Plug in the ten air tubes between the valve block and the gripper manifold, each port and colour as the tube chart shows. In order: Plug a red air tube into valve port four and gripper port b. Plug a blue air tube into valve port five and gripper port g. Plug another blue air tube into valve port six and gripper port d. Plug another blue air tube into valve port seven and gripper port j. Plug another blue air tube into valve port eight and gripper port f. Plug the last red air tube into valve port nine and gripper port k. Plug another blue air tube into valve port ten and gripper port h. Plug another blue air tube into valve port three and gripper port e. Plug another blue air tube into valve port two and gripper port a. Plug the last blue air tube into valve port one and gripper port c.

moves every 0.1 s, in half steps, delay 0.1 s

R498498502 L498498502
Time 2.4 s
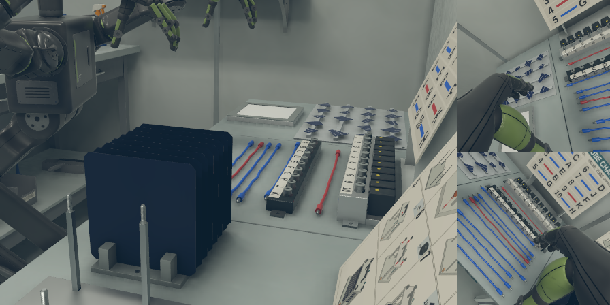C518 R458525507500600500600500501096t515488623i521606624m504606625r487607622l472604602e382522475 L500520582500600500400500499096t515512623i521394624m504394625r487393622l472396602e453505649

Lm500502500
Li498500500m500519499r500511501l500502501
Li496500500m500544485r500542494l502524507
Li495500500m502554462r502563467l506554496
Lm502540457r503550448l507560468
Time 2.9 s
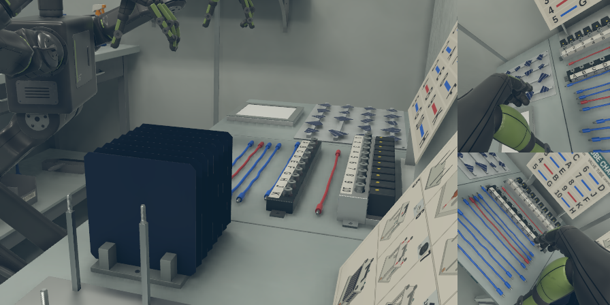C518 R458525507500600500600500501096t515488623i521606624m504606625r487607622l472604602e382522475 L500520582500600500400500499080t515512623i517394624m504440608r488439612l474425609e453505649

Li498500500m502517470l505537455
Ll501510466
Lm500501494l500500486
Lm500500495r500499495l500499494
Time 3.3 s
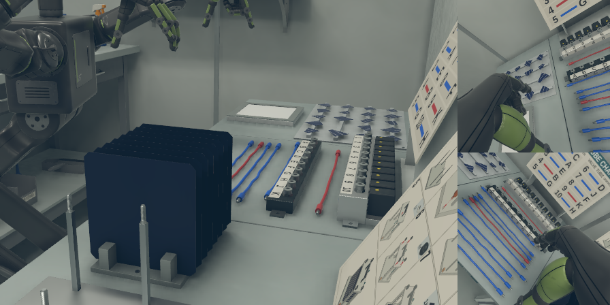C518 R458525507500600500600500501096t515488623i521606624m504606625r487607622l472604602e382522475 L500520582500600500400500499071t515512623i515395624m506457577r490461570l478462563e453505649

Rm500498500
Ri498500500m500481499r500489501l500498501 Lr500500498
Ri496500500m500456485r500458494l502476507 Lr500500499
Ri495500500m502445462r502437467l506446496
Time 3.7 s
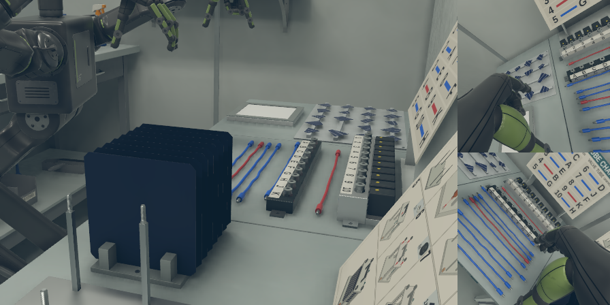C518 R458525507500600500600500501085t515488623i518605624m504571617r487576620l473588608e382522475 L500520582500600500400500499072t515512623i515394624m506457574r490460566l479461560e453505649

Rm502460457r503451448l507440468
Ri498500500m502484470l505463455
Rm501496488l501490465
Rm500499494l500500486
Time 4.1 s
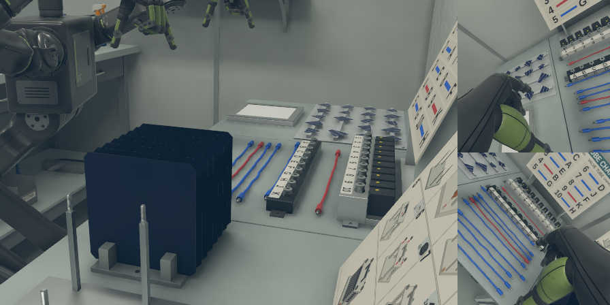C518 R458525507500600500600500501071t515488623i515605624m506544579r490540571l479538566e382522475 L500520582500600500400500499072t515512623i515394624m506457574r490460566l479461560e453505649

Rm500500495r500500495l500501495
Rl501501497
R498500500l501500498
R500504496502502500500l500500499
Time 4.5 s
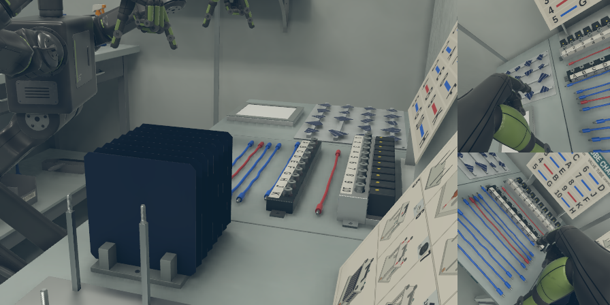C518 R458526506500600500600500501072t515488623i515606624m506544574r490540566l479539560e383523475 L500520582500600500400500499072t515512623i515394624m506457574r490460566l479461560e453505649

R502508492504506500500
R502512490506508502500e500520496
R504516490508506502500e498522496
R505520490508508502500e504528496
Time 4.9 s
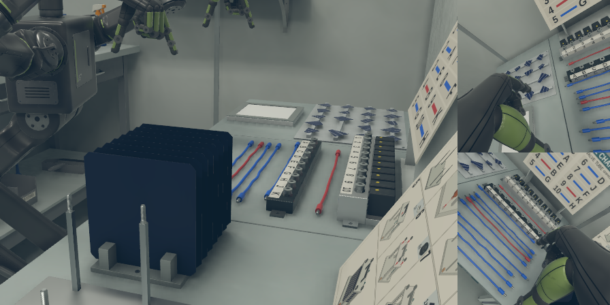C518 R459529504500600505600500496072t515488623i515606624m506544574r490540566l479539560e383527474 L500520582500600500400500499071t515512623i515394624m506457574r490460566l479461560e453505649

R509526490508508504500e514534495
R514528491510508504500e522538495
R518530497510508504500
R520532503508506506500e526536499
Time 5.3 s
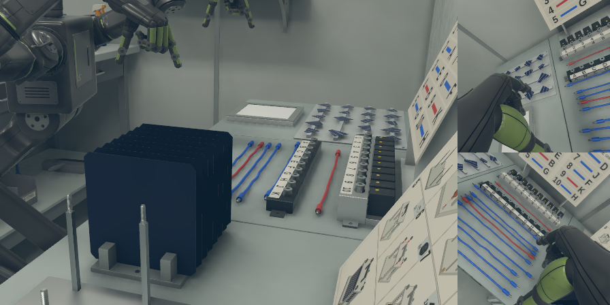C518 R462535502498599512599504490072t515488623i515606624m506544574r490540566l479539560e387535473 L500521582500600500400500499071t515512623i515394624m506457574r490460566l479461560e453505649

R526532509508504506500e532530500 Le500498494
R531530516506504506500e542532502
R535526526504502506500e550528506 Le500498498
R538522532502500506500e550518508
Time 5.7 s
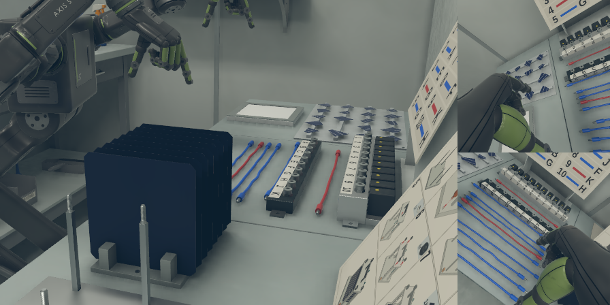C518 R470543506493598518599510488072t515488623i515606624m506544574r490540566l479539560e396541474 L500521582500600500400500499071t515512623i515394624m506457574r490460566l479461560e453505649

R538518538498500506500e555510509
R538512544494500504500e557502513
R538506546492498502500e553494513
R536500548488496503500e553484515
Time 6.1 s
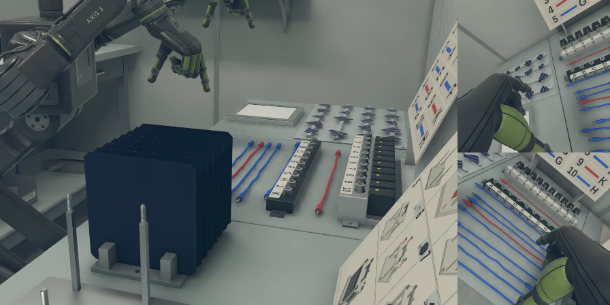C518 R477546514489598515599512489072t515488623i515606624m506544574r490540566l479539560e408542477 L500520582500600500400500499071t515512623i515394624m506457574r490460566l479461560e453505649

R532494548486498501500e555478519
R530488547484500499500e551472522 Le500500496
R528486543482500499500e543466522
R524482537480500497500e539462522
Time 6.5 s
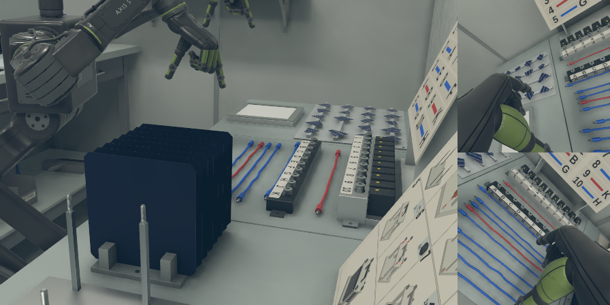C518 R485544523489599503599512488072t515488623i515606624m506544574r490540566l479539560e420536482 L500521582500600500400500499071t515512623i515394624m506457574r490460566l479461560e453505649

R520478533478500497500e533456522
R517476529480502495500e527458521
R513476523480504495500e525464521
R511476519482504495500e519462519
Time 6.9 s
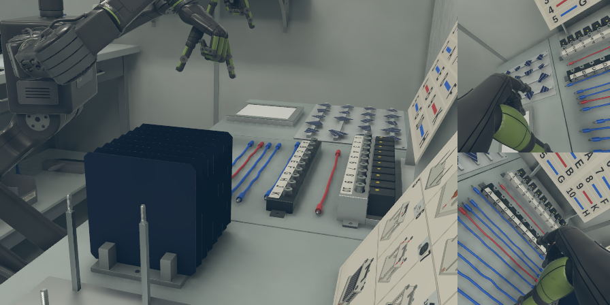C518 R489540528491599487599507485072t515488623i515606624m506544574r490540566l479539560e427527487 L500520582500600500400500499071t515512623i515394624m506457574r490460566l479461560e453505649

R509478516484504495500e511464515
R507480512486504495500e507470512
R504482508488502495500e507476512
R502486506492502496500e502484506
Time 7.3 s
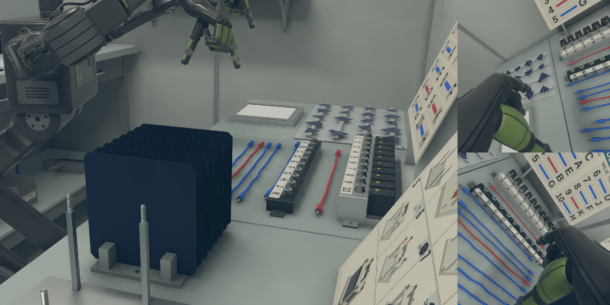C518 R491536530495597476598501482072t515488623i515606624m506544574r490540566l479539560e429520490 L500520582500600500400500499071t515512623i515394624m506457574r490460566l479461560e453505649

R498492504
hold
R498496502
hold
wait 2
